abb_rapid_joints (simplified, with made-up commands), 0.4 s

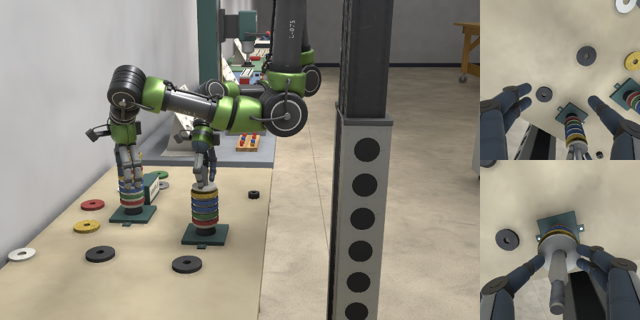R joints -42 -14 109 27 -64 135, 305 44 171, 0 1 -100, -15 -99 -1, 46, tips 0 -31 145, 12 32 147, -12 32 147. L joints 12 -4 111 38 -91 115, 460 236 241, 0 0 -100, 53 -85 0, 84, tips 0 51 146, 12 -50 147, -12 -50 147. Torso joints 836. Base. Camera 82 1358 631, 9 -95 -29, -100 -9 -1
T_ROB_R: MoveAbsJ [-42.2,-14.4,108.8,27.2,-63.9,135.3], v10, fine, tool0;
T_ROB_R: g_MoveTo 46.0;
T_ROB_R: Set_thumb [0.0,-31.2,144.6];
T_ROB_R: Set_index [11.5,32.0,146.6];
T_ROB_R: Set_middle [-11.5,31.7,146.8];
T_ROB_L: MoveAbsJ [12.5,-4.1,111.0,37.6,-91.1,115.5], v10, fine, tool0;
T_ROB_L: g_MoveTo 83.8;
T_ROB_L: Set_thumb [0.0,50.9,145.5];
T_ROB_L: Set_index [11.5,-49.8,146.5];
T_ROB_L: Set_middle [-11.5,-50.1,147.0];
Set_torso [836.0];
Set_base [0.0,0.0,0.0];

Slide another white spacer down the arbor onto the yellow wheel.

T_ROB_R: MoveAbsJ [-42.1,-14.5,108.8,27.2,-63.9,135.2], v10, fine, tool0;
T_ROB_R: g_MoveTo 74.5;
T_ROB_R: Set_thumb [0.0,-48.9,145.7];
T_ROB_R: Set_index [11.5,47.9,146.5];
T_ROB_R: Set_middle [-11.5,47.7,146.7];
T_ROB_L: g_MoveTo 84.0;
T_ROB_L: Set_thumb [0.0,50.8,145.5];
T_ROB_L: Set_index [11.5,-50.2,146.5];
T_ROB_L: Set_middle [-11.5,-49.6,146.9];
Set_base [-0.2,0.0,0.0];
